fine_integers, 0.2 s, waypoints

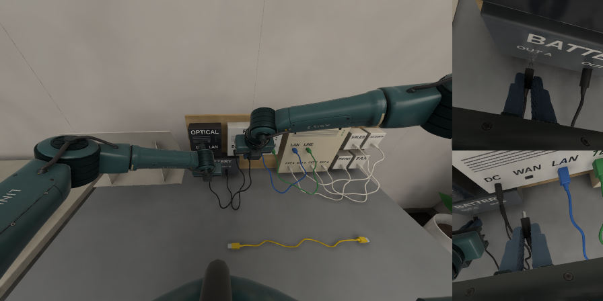R 539 -105 988, 51 1 -86, 1 -100 0, 11. L 596 49 835, 52 1 -86, 1 -100 0, 11. Base. Camera 116 -4 1329, 80 -4 -60, -5 -100 0
53926,-10483,98759,-30263,-139,-8255,1087,59599,4899,83485,-30213,-80,-8400,1086,0,0,0

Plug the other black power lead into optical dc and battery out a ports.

53911,-10475,98762,-30261,-142,-8254,41,59696,4905,83537,-30211,-87,-8399,0,-7,-7,0
